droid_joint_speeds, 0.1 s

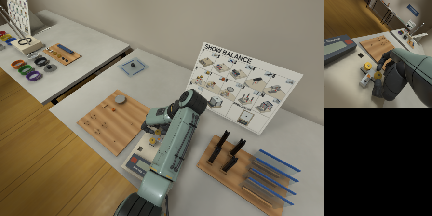R joints -27 31 73 38 -106 -87, 515 354 53, 0 0 -100, -56 83 0, 13, tips 18 33 129, 30 78 131, 8 53 86, -13 49 77. Torso joints 597. Base. Camera 347 68 661, 34 50 -79, 80 -60 -3

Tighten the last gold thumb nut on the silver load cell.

[0.00, 0.00, 0.00, 0.00, 0.00, 0.00, 0.94, -0.010, 0.018, 0.001, 0.010, -0.018, 0.001, 0.000, 0.000, 0.000, 0.000, 0.000, 0.000, 0.000, 0.000, 0.000, 0.00]
